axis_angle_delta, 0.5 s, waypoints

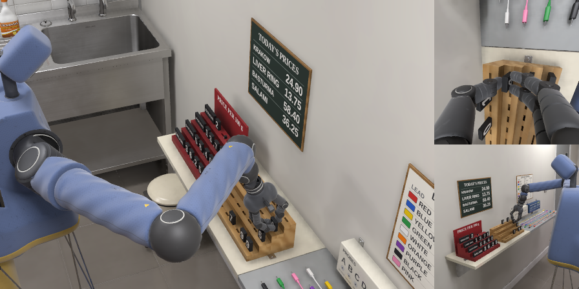R 721 -484 124, 41 -3 -91, -91 7 -41, 10, tips 0 -17 176, 15 16 178, -15 16 178. Base. Camera -111 -1680 1449, 38 72 -58, 89 -46 1

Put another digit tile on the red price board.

position: -0.1 2.0 6.9; rotation: -0.12 -0.94 -0.31 0.2; gripper: 0.0; thumb: 0.0 1.3 -0.5; index: 0.0 -1.1 -0.4; middle: 0.0 -1.2 -0.5
base: 0.0 0.0 0.0
